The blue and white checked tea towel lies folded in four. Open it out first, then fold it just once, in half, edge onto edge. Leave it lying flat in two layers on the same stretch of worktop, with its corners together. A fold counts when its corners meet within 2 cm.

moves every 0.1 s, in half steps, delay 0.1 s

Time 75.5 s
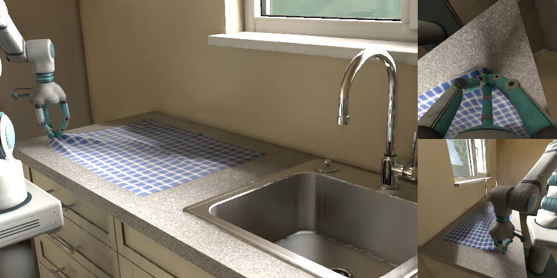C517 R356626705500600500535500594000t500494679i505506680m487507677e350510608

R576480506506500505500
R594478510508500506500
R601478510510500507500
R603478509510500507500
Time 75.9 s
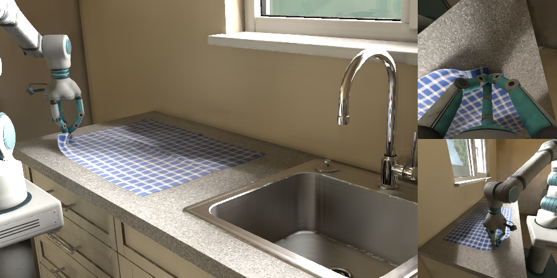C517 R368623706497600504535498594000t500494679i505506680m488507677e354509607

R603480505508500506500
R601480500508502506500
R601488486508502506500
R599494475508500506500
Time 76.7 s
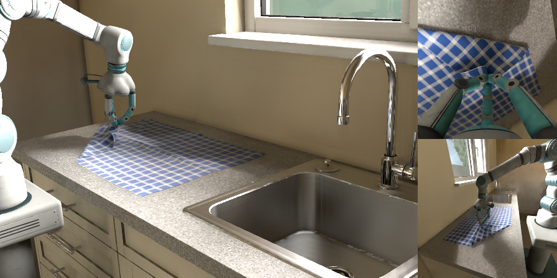C517 R412617702485597518536489593000t500494679i505506680m488507677e367510607

R594502457508500506500
R593502454508500506500
R584502441508500506500
R572504429508502506500
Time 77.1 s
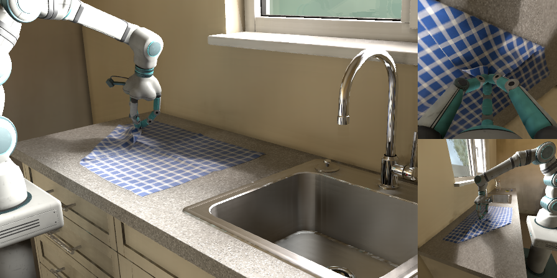C517 R436617691479594526537483591000t500494679i505506680m488507677e376512608

R561504418508502506500
R556506411507500508500
R554506410507500508500
R554508410507500508500
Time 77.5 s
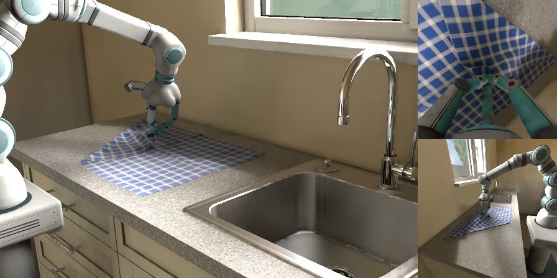C517 R450618674474591532538479590000t500494679i505506680m488507677e383513603

R556506411508500506500
R557508409508500506500
R552506409507500508500
R547506407507500508500
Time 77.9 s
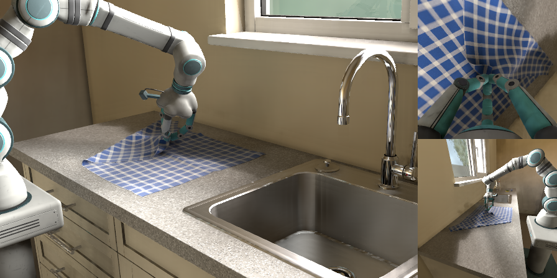C517 R462620654470587539540475588000t500494679i505506680m488507677e391515598

R537504403507500508500
R528504400507500508500
R522504398509498509500
R519502399508498506500
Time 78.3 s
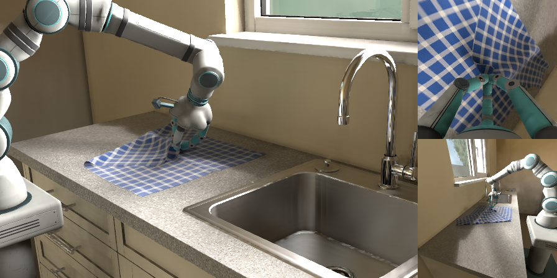C517 R470621633464582544541471586000t500494679i505506680m488507677e399519591

R514502405508500506500
R514500416506500507500
R512504420506500507500
R506502424506500505500
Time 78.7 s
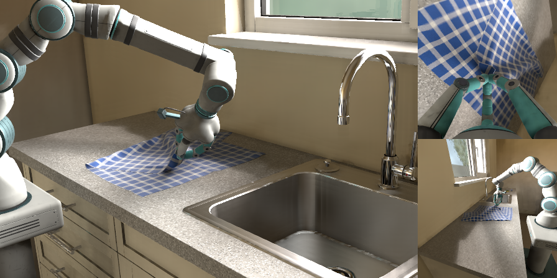C517 R474621612460577550543468585000t500494679i505506680m488507677e406522584

R488502431
R470502440
R451502449
R438502457
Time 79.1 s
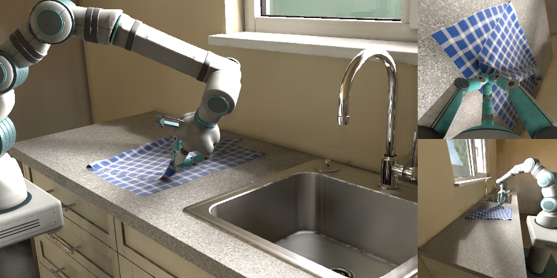C517 R472621599459575552544466583000t500494679i505506680m488507677e406522578

R443500465
R453500472
R464500482499498502500
R475500487
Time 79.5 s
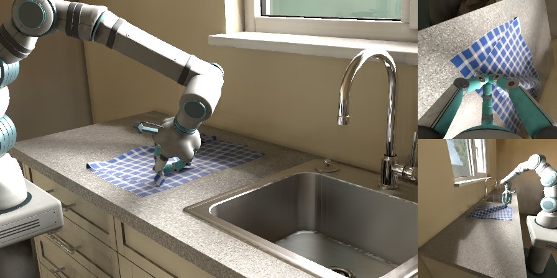C517 R459622589459575552544466583000t500494679i505506680m488507677e398518575

R481500489
R484500491
R492500494
hold
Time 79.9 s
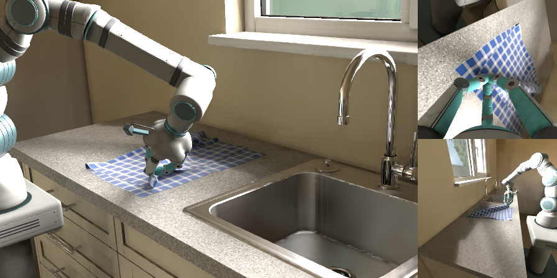C517 R455622587458575552543466583000t500494679i505506680m488507677e395516575

hold
hold
hold
hold
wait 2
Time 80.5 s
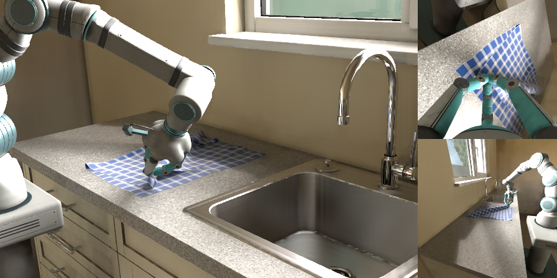C517 R454622586458575552543466584000t500494679i505506680m488507677e395516575

hold
hold
hold
hold
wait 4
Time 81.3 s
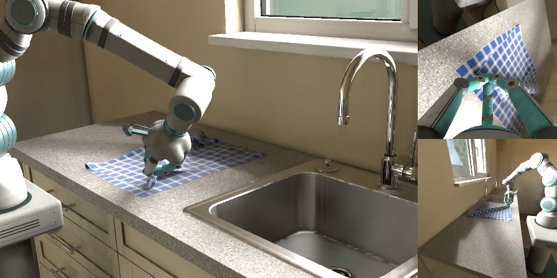C517 R454622586458575552543466584000t500494679i506506681m488508677e395516575

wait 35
R498500499491496509500
R496500498484492517500
R498502499480490520500
R499502497480488520500m528483478
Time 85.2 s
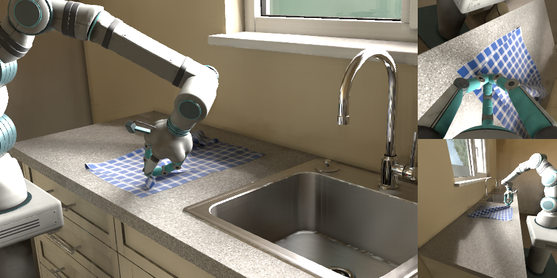C517 R454622586454575548543472586000t500494679i506506681m488508677e397517576

R498506499481490518500
R498510499482490516500
R498514499483492512500
R497518501484492510500
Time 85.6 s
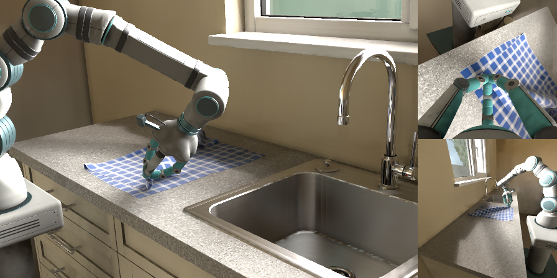C517 R453623585439573531538493592000t500494679i506506681m488508677e404521579

R498520499484492510500
R500522500485492509500
R500514500491496505500
hold
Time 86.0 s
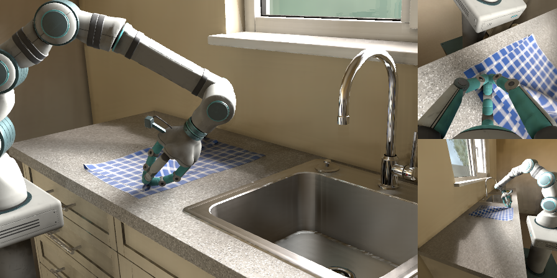C517 R452627584432571518532507594000t500494679i506506681m489508677e408525583

hold
hold
R500496500t500523484i469479472m525485480
R500494500t500506494i487490487m512492491
R500490500t500486499i513505499m494503499
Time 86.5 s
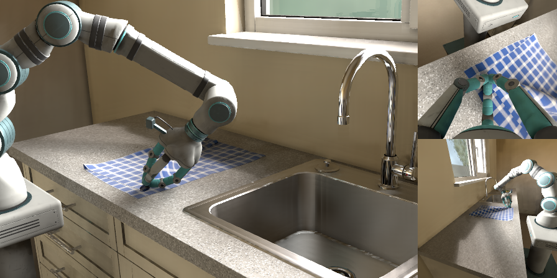C517 R452628584431571517532508594000t500494679i506506681m489508677e409525583

R498486499499500497500t500476502i518508498m486508502
R501476498495500487500t500478501i521512500m483510504
R502468496491498476500i513508500m489506503
R499470497490498469500t500497499i505503501m496502501
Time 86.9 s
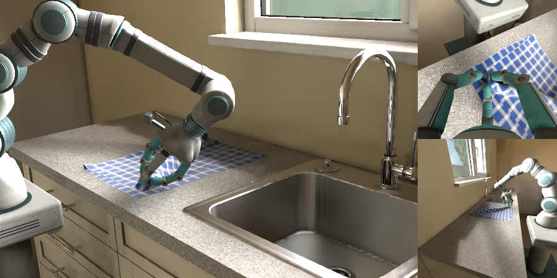C517 R452625584434574516533508594032t500473679i521512678m478513678e405522583

R496480500488498468500
R494488504487498470500
R492494507487498470500t500501500
R492496507487498470500
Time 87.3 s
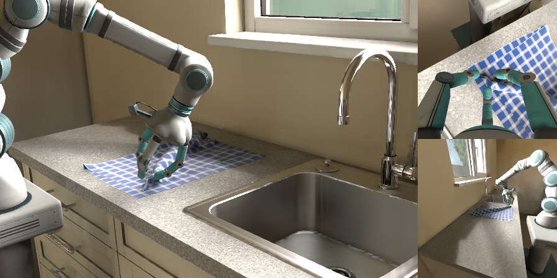C517 R453621584451586509533509594041t500469679i526515679m474515679e389513584

R490496507487498470500
R490496508487498470500
R490496508488498468500
R490498507488498468500
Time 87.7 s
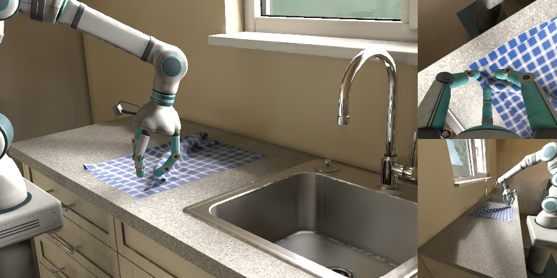C517 R451620585474597499534510594040t500470678i526515679m474515679e372508583

R490498507487498470500
R490498508487498470500
R490498507488498473500e435494479
R494500504492500483500e462494487
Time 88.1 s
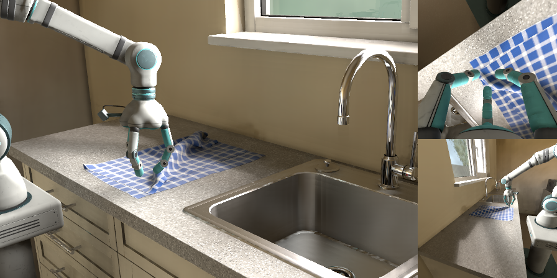C517 R450620586497599489535511593040t500470678i526515679m474515679e355506580

R497500501
hold
hold
R499502497502514501500t500499500i501500500
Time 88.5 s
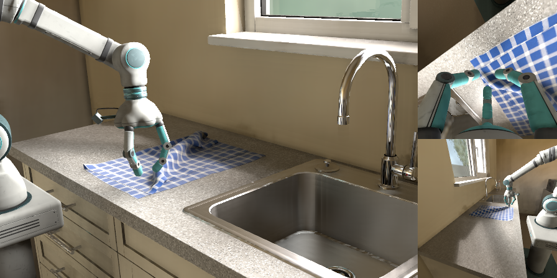C517 R449620587505599486536512593040t500470678i526515679m474515679e350505578

R497506492503528503500
R498508490504532506500
R498508490504534506500
R498506490502534505500
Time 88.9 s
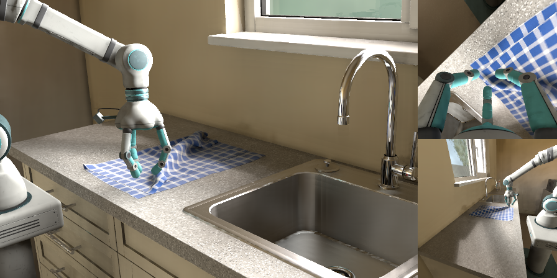C517 R449621586500599487550511586041t500469679i527515679m474515679e353505579

R498506490502532505500
R499508493504532506500
R499506493504532506500
R498504495501520503500
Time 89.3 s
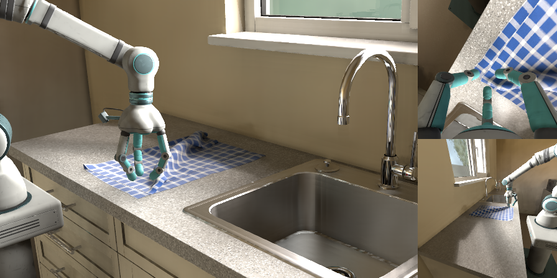C517 R448623584493599491570512570041t500469679i527515679m474515679e357505581

hold
hold
hold
R500514500
R500530500
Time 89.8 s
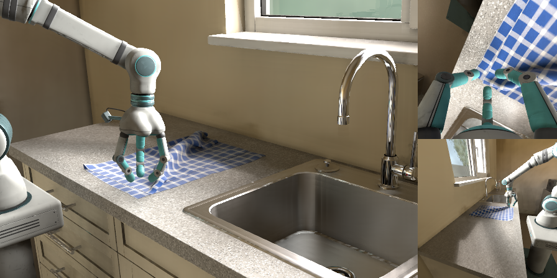C517 R448623583491599492576512564041t500469679i527515679m474515679e359506581

R500530500
R500520500
R498516499
R498514499t500504500i495498500m504498500
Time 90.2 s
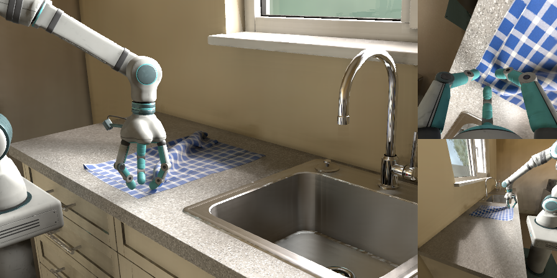C517 R448629583491599492576512564041t500469679i527515679m474515679e361506582

R502508501
Rt500504500i495498500m504498500
R502504501t500504500i495498500m504498500
Rt500504500i495498500
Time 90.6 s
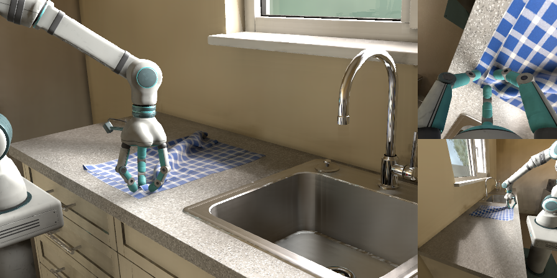C517 R448630583491599492576512564033t500473679i522512679m477513678e362506582

R501502503t500504500i496498500m503498500
Rt500504500i495498500m503498500
R502504501t500504500i495498500m504499500
R502504501t500504500i495498500m504499500
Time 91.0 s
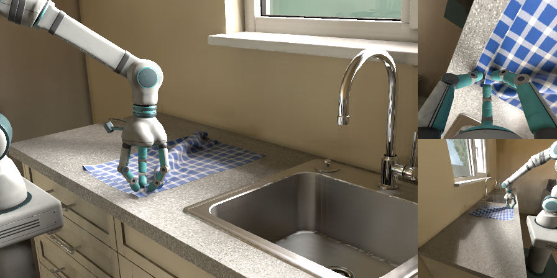C517 R449630584491599492576512564024t500478679i518510679m480510678e363506582

R501502503t500504500i495498500m504499500
R501502503t500504500i495498500m504499500
R502504501t500505500i495498500m504499500
R502504501t500505500i495498500m500501500
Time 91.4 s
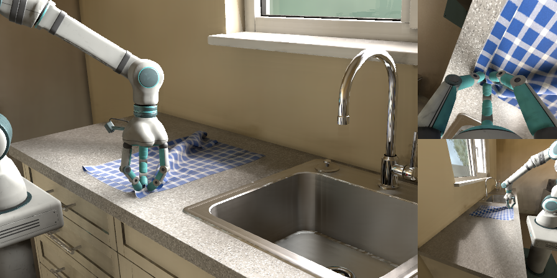C517 R449630584491599492576512564014t500483679i513507679m484508679e363506582

R501504503t500505500i494498500
R501504503t500506499i498500499
Rt500505499i499501499
R502506501t500511494i485493491m513494494
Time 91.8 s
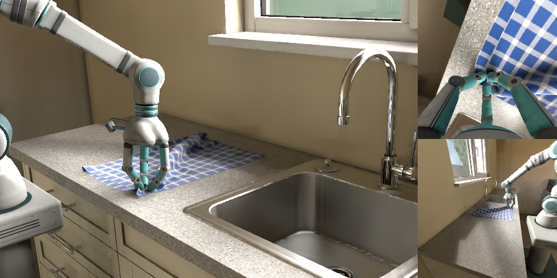C517 R450630585491599492576512564010t500486680i511505680m483508679e364507582

Rt500519488i474485482m524488485
R501504503t500526482i466480472m532484476
hold
Rm528488479
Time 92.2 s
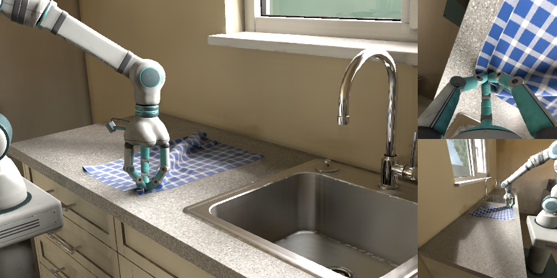C517 R450631585491599492576512564004t500490678i510506679m487503676e364507582

Ri467481473
hold
R498502499
R496490498
R494478495502500501500
R489474491
R483478488
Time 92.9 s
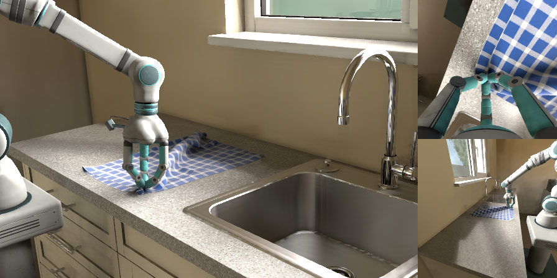C517 R450629585491599492576512564003t500490678i510506679m488503676e362506582

R488486492
hold
hold
hold
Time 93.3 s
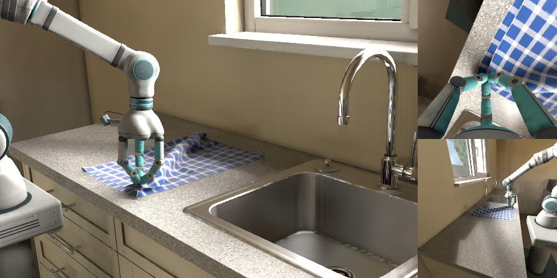C517 R447625583491599493576512564003t500490678i510506679m488503676e359506581

hold
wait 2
R493500497
R485500495
R483500494
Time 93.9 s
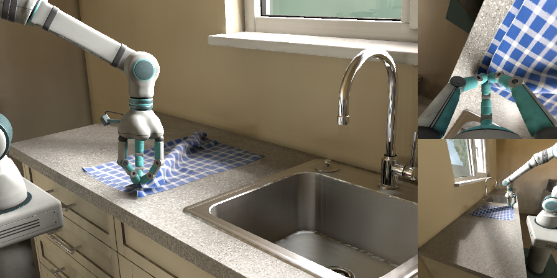C517 R446625583491599493576512564003t500490678i510506679m488503676e358506581

R483500494
R483502494
R485502495
R491500496
